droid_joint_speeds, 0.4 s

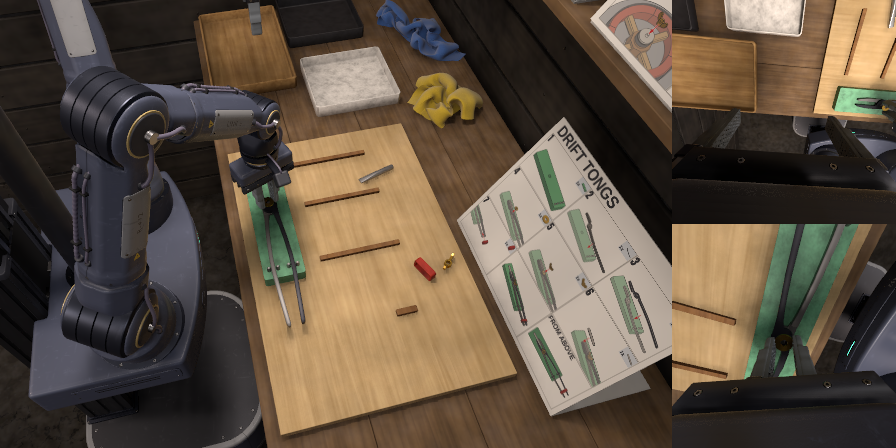R joints -58 37 -17 107 -6 52 115, 334 46 77, 0 -1 -100, -92 -38 0, 21. L joints 5 1 -1 83 -20 93 -8, 379 362 288, 0 0 -100, 0 -100 0, 110. Torso joints 430. Base. Camera 295 -640 927, 15 56 -81, 97 -25 1

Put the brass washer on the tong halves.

[0.01, 0.00, 0.01, 0.00, 0.00, -0.02, -0.02, 1.00, 0.00, 0.00, 0.00, 0.00, 0.00, 0.00, 0.00, 0.00, 0.000, 0.000, 0.000, 0.000]
